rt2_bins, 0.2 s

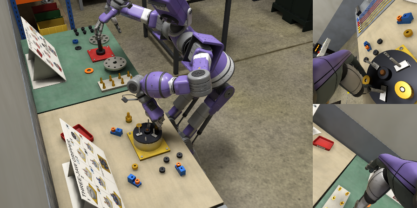R 422 -156 331, 0 0 -100, 100 0 0, 96, tips 15 -12 123, 21 106 124, 4 106 125, -13 107 122. L 395 359 93, -24 -4 -97, 16 -99 0, 11, tips 15 -29 124, 15 -65 125, 7 -45 63, -10 -43 56. Base. Camera 888 1447 1211, -32 -70 -64, -90 43 -2

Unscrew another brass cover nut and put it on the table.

0 128 128 128 128 128 128 0 128 128 128 128 128 128 128 128 128 128 128 128 128 128 129 128 128 107 226 127 137 130 127 119 130 128 128 128 128 129 128 128 128 128
